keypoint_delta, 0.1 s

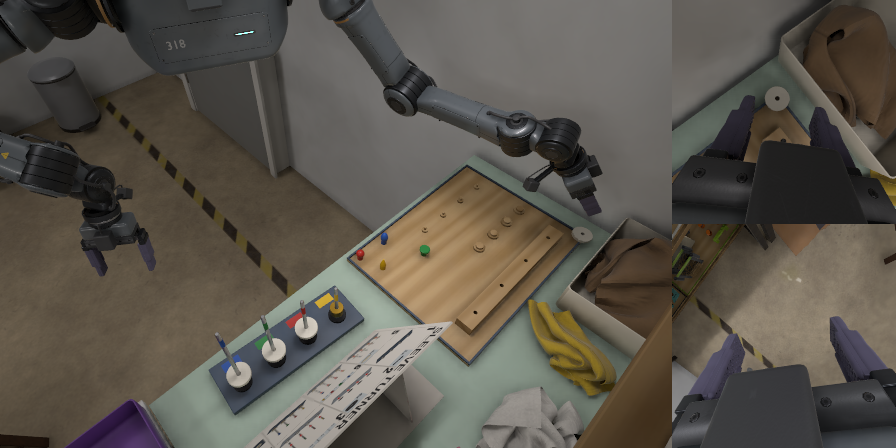R -474 764 521, 3 97 -25, -99 0 -12, 94. L 560 726 663, 61 79 -5, -8 0 -100, 61. Base. Camera 1632, -2 77 64, 100 2 0

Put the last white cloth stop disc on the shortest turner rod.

R500500500 L500515501500501505500501496 B500500500
